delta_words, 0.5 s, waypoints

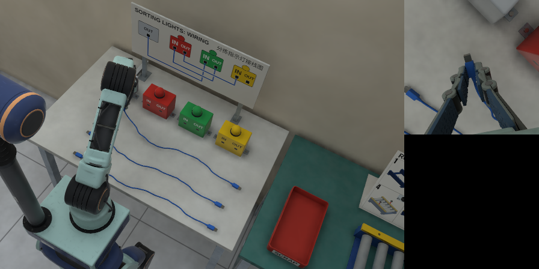R -166 1388 1071, -5 99 9, 86 0 50, 14. Base. Camera 1468, 11 82 56, 99 -13 0

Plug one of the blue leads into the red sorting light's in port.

R right 38 up 3 near 15 cw 33 close 14 B500500500
